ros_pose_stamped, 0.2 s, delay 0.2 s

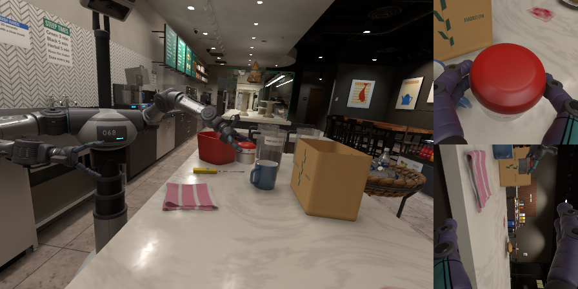R 379 -87 981, 46 88 -10, 5 9 99, 83, tips 0 -50 96, 8 49 97, -8 49 97. L 587 292 1033, 86 21 -45, 24 -97 0, 56, tips 0 36 96, 8 -32 96, -8 -32 96. Camera 1007 -164 1176, -76 61 -22, 61 79 8
right_pose: {position: {x: 0.3794, y: -0.0866, z: 0.9808}, orientation: {x: 0.179, y: 0.721, z: 0.650, w: 0.160}}
right_gripper: {position: 0.0832}
right_thumb: {thumb_x: 0.0000, thumb_y: -0.0504, thumb_z: 0.0960}
right_index: {index_x: 0.0076, index_y: 0.0490, index_z: 0.0969}
right_middle: {middle_x: -0.0076, middle_y: 0.0491, middle_z: 0.0969}
left_pose: {position: {x: 0.5868, y: 0.2920, z: 1.0330}, orientation: {x: -0.846, y: -0.104, z: -0.518, w: 0.063}}
left_gripper: {position: 0.0565}
left_thumb: {thumb_x: 0.0000, thumb_y: 0.0356, thumb_z: 0.0961}
left_index: {index_x: 0.0076, index_y: -0.0319, index_z: 0.0965}
left_middle: {middle_x: -0.0076, middle_y: -0.0324, middle_z: 0.0964}

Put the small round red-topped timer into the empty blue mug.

right_pose: {position: {x: 0.3792, y: -0.0867, z: 0.9808}, orientation: {x: 0.179, y: 0.721, z: 0.650, w: 0.160}}
right_thumb: {thumb_x: 0.0000, thumb_y: -0.0503, thumb_z: 0.0961}
right_middle: {middle_x: -0.0076, middle_y: 0.0490, middle_z: 0.0970}
left_pose: {position: {x: 0.5818, y: 0.3674, z: 1.0297}, orientation: {x: -0.837, y: -0.166, z: -0.511, w: 0.106}}
left_gripper: {position: 0.0416}
left_thumb: {thumb_x: 0.0000, thumb_y: 0.0196, thumb_z: 0.0949}
left_index: {index_x: 0.0076, index_y: -0.0191, index_z: 0.0955}
left_middle: {middle_x: -0.0076, middle_y: -0.0205, middle_z: 0.0955}
